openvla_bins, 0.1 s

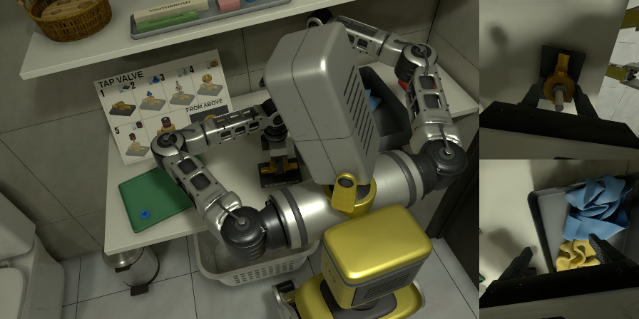R 256 -264 1193, 14 64 76, 94 -32 10, 110. L 121 8 1115, 14 64 76, 4 76 -65, 55. Base. Camera 931, -14 -64 -76

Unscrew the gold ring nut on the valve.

128 128 128 128 128 128 255 128 128 128 122 101 95 104 128 128 128
